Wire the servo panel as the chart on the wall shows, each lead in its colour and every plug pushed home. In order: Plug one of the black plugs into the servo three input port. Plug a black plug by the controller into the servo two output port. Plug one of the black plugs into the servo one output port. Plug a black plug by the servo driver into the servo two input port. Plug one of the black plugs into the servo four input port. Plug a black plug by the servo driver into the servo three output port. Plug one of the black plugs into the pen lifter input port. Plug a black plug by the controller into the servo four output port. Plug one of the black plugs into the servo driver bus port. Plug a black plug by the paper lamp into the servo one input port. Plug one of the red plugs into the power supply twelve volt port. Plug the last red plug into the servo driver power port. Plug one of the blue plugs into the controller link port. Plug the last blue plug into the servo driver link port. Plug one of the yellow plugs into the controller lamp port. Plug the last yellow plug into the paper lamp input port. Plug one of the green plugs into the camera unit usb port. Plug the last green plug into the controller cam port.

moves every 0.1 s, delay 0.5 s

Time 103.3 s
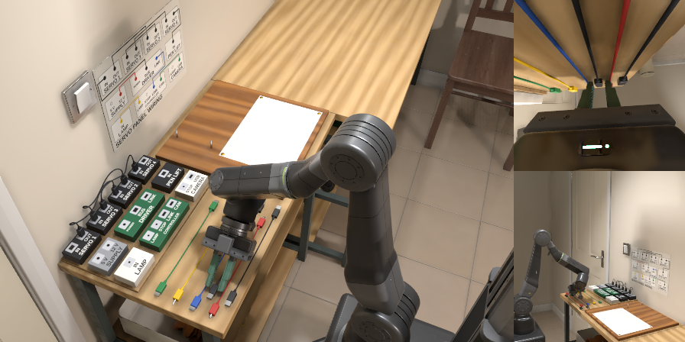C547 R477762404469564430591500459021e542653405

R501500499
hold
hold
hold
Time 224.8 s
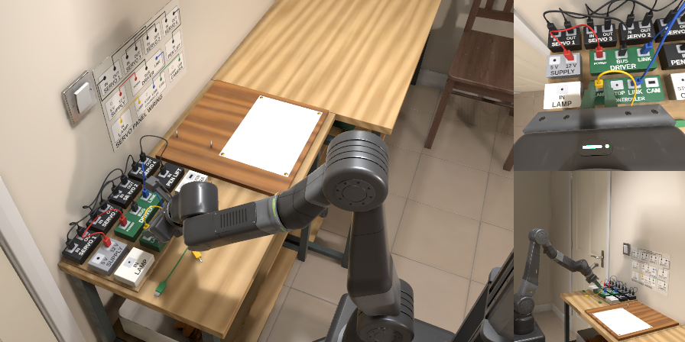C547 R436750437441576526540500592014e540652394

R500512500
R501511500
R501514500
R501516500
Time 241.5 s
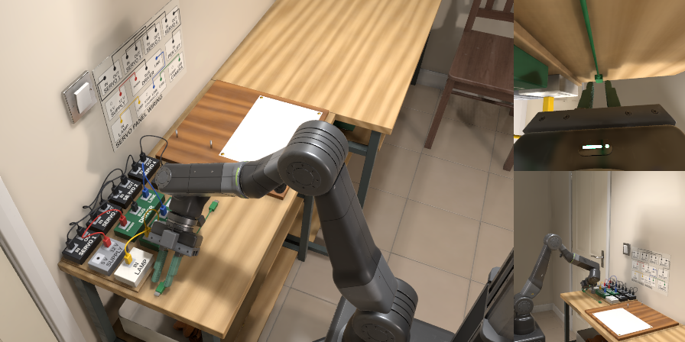C547 R446761405469564430592500460021e524661409

hold
hold
hold
hold
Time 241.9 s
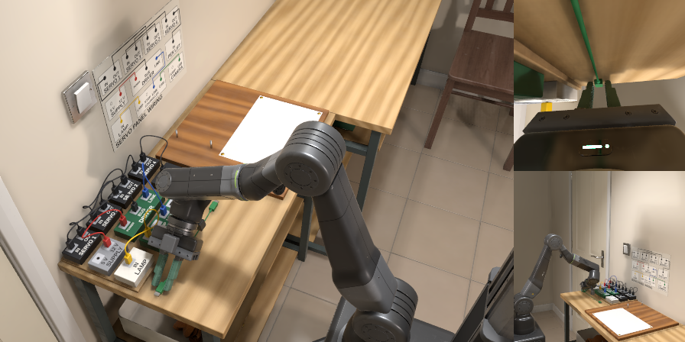C547 R446761405469564430591500459021e524661409

R501489497501499501500
R500479493502499501500
R499471483504498503500
R496469474506497505500
R494471468509496507500
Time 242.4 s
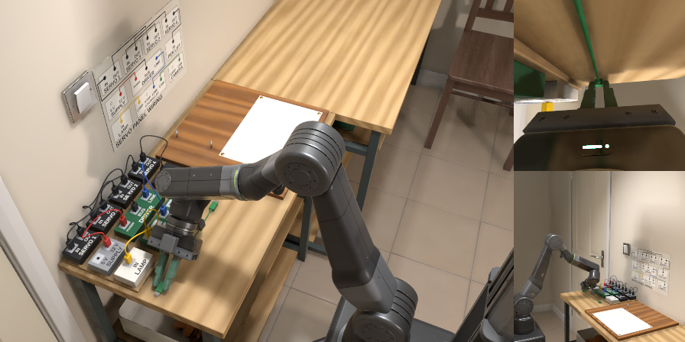C547 R446761405469564430591500459014e524661409

R493476470511494509500
R492482485512493510500
R490487502512492510500
R490490516512491511500
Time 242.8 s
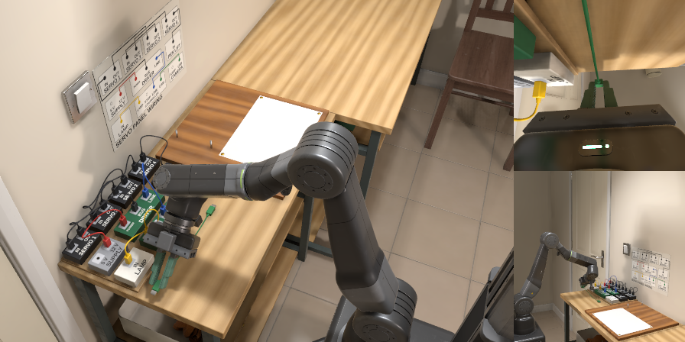C547 R446752400469566432592504462014e529658405

R490492523512491511500
R490494529512491510500
R490496532513491510500
R490497535513491510500
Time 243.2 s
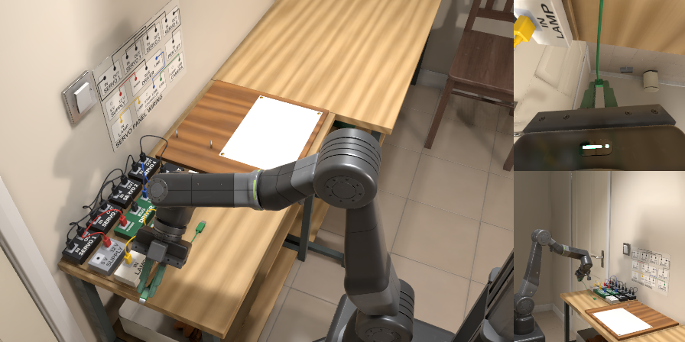C547 R442743391465573441594522472014e538653396

R491496538513491510500
R493497541513491509500
R496497542514491509500
R500496545515492508500
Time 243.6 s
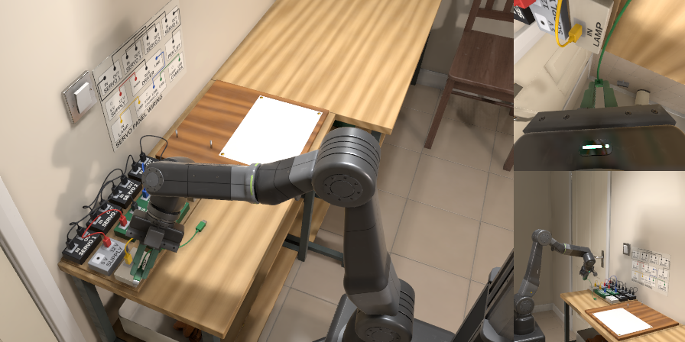C547 R437740404461578450591541494014e537654398

R505496547515492508500
R510495549515493507500
R515495550516495506500
R521494549515497505500
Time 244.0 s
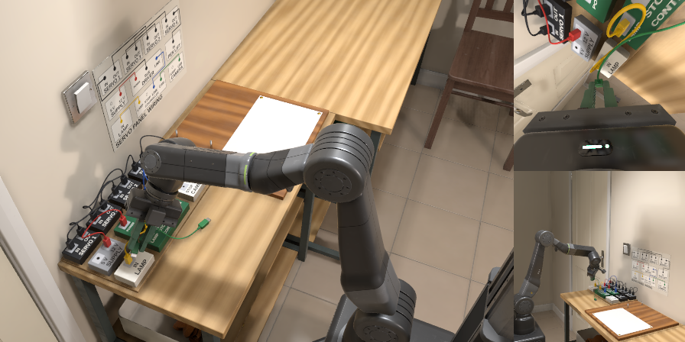C547 R434739419457580459585552512014e535655401

R526495546514499504500
R529495544513500503500
R532495543512501502500
R533495542513500503500
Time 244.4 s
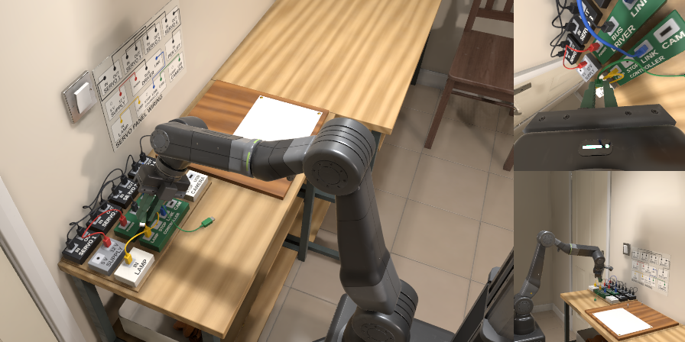C547 R436737440452583472576555534014e535655405

R533497541514499503500
R529500537516497502500
R523502532517495502500
R516504524517492501500
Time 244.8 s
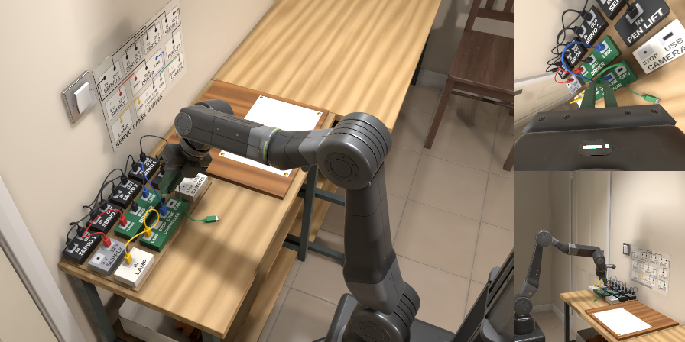C547 R448736459448584488572552546014e541653407

R510506517516491501500
R503508509515490500500
R499509505515489499500
R496510502515489499500
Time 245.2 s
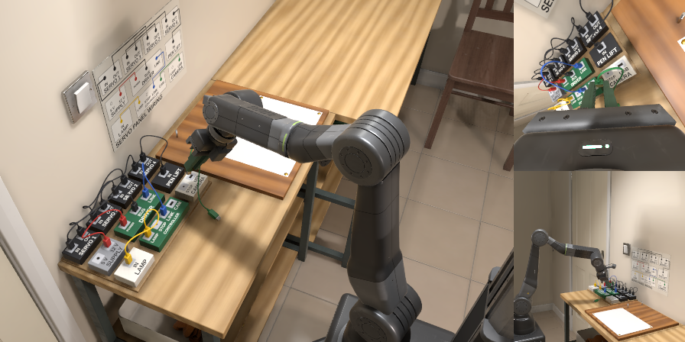C547 R462735478444583506567541561014e549652407

R495511501515489499500
R493513502514489498500
R491515503513490498500
R490516503510493499500
